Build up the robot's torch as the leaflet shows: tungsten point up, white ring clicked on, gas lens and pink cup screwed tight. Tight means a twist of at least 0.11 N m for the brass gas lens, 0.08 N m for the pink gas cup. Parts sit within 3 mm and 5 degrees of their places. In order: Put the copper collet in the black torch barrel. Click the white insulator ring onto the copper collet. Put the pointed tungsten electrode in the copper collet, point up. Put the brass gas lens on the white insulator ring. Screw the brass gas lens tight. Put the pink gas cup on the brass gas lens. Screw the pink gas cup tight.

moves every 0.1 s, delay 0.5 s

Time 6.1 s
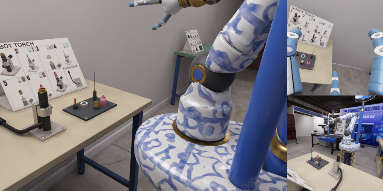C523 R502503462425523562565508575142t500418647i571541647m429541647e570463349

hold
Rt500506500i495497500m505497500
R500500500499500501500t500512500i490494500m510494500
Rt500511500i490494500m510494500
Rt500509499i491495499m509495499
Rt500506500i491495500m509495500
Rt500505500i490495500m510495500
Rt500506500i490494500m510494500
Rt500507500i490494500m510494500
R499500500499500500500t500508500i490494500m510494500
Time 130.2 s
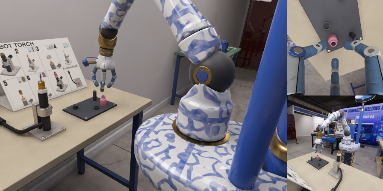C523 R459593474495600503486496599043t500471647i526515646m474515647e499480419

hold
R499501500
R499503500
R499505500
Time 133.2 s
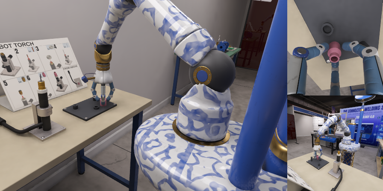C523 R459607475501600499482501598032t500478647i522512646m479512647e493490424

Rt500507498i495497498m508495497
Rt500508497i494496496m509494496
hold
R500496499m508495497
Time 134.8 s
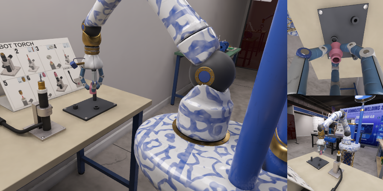C523 R448584459501600500459500591024t500482646i518510646m481511647e496477410

R476470466500484500500i490494495
R476472466499485500500i491495495m510493495
R476473466499486500500i490494495m511493494
R476475465500488500500
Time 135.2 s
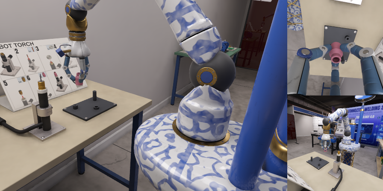C523 R438570445501600500437501578024t500483647i518510646m481511647e498472403

R477478466500490500500i491494496
R481486473499492500500i492495497m510494496
R488497482499495500500t500507497i493496497m509495496
R493502490500497500500t500506497i494496497m508495497
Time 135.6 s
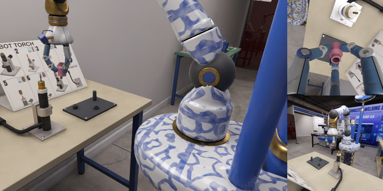C523 R426557429501600500421501561023t500483646i517510646m481511646e497471397

Rt500506498
hold
hold
R500500500
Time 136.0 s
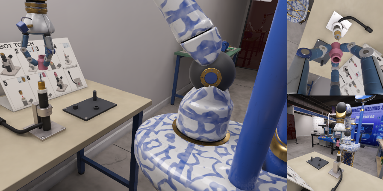C523 R418551418501600500414501551024t500483646i518510646m481511646e494472393

hold
R500501500
hold
hold
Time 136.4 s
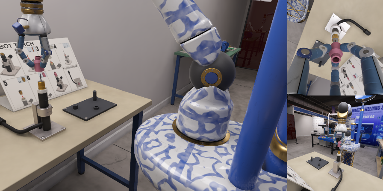C523 R417551417501600500413501550024t500482647i518510646m481511647e493472393

hold
R500501500
R500502499
R501504499500501500500
R501505499
R500505500
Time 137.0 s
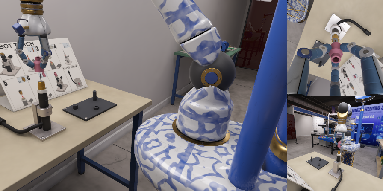C523 R417551417501600500413501550024t500482647i518510646m481511647e493473393

R500505500
R500505500
R500505500
R500505500
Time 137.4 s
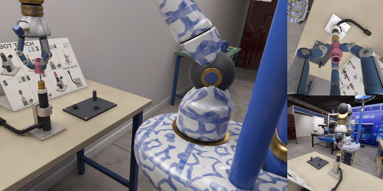C523 R417553416501600500414501551024t500482647i518510646m481511647e493473393

R500505500
R500505500
R500505500
R500505500
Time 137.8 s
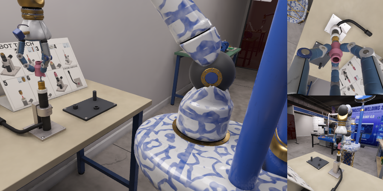C523 R417556416501600500414501551024t500482647i518510646m481511647e492473393

R501505500
R501505500
R500505500
R500505500
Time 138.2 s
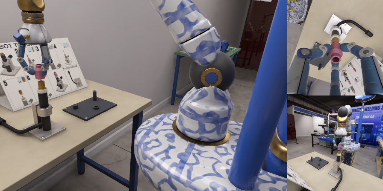C523 R417558416501600500414501551024t500482647i518510646m481511647e492474393

R500505500
R500505500
R500505500
R500505500
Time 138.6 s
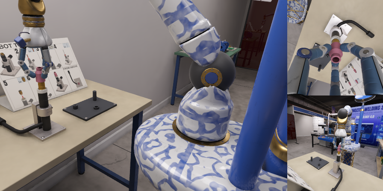C523 R417561416501600500414501551024t500482647i518510646m481511647e491474393

R500505500
R500504500
R500503500
R500502500
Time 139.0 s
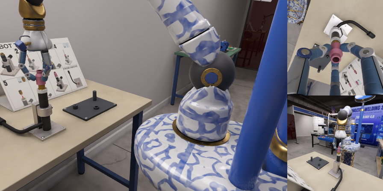C523 R417563416501600500414501551024t500482647i518510646m481511647e491474393

R500501500
R500501500
R500501500
hold
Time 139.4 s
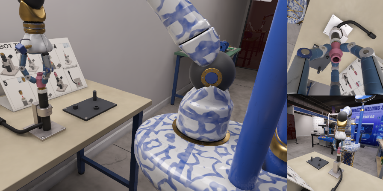C523 R417565416501600500414501551024t500482647i518510646m481511647e490475394

Rt500507496
R500500500t500509496i492495497m510494496
Ri492495496
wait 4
R499500500500520500500t500506497i494496497m508496496
R499500499500541500500
R499500499500547500500t500507497m508495496
R499500500499547501500t500508497i492496497m509494496
R499500500500547501500t500509496i491495496m511493495
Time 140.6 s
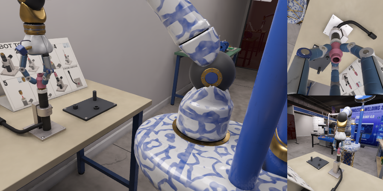C523 R418566416501600500414501551024t500483646i518510646m481511647e490475394

R499500500500548500500i490495496
R499500501500548500500
R499500501500547500500
R500500501500547500500
